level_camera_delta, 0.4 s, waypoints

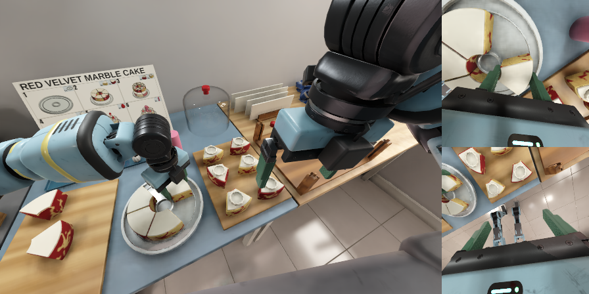R 127 214 139, 0 100 0, 99 0 15, 110. L -136 409 223, 0 100 0, 57 0 82, 59. Base. Camera 458, 0 72 69, 100 0 0

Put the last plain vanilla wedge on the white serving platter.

R500500500 L500500500500500500516 B500500500
